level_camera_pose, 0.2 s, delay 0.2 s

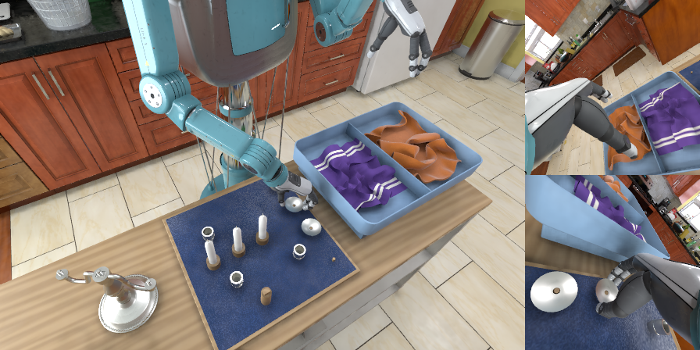R 103 679 483, 0 100 0, 100 0 -7, 48, tips 15 15 125, 23 79 126, 6 78 125. L 316 341 659, 0 100 0, -70 0 72, 96, tips 15 12 123, 21 -106 124, 4 -106 125. Base. Camera 713, 1 75 66, 100 -2 0
R526670371500600500600500493048t500500500i500500500m500500500 L579585415500600500430500572096t500500500i500500500m500500500 B500500500

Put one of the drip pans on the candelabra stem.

R525665371500600500600500492033t501505500m500499500
